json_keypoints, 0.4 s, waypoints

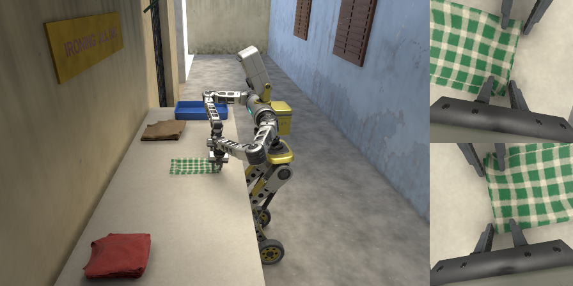R 326 49 16, 7 32 -94, 100 0 7, 34. L 330 172 17, 8 -32 -94, -100 0 -9, 32. Base. Camera 468 1630 923, -8 -89 -45, -100 9 -1
{"right": {"points": [317.5, 10.4, 129.5, 298.9, 49.3, 14.3, 353.0, 49.4, 18.3]}, "left": {"points": [320.2, 210.4, 129.7, 304.1, 171.7, 14.3, 356.3, 171.5, 18.9]}, "base": [0.0, 0.0, 0.000]}

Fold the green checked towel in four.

{"right": {"points": [327.4, 9.7, 123.3, 319.1, 48.6, 8.6, 356.0, 48.4, 11.9]}, "left": {"points": [327.7, 210.6, 125.0, 318.5, 172.2, 10.2, 355.0, 172.1, 13.2]}, "base": [0.1, 0.0, 0.000]}
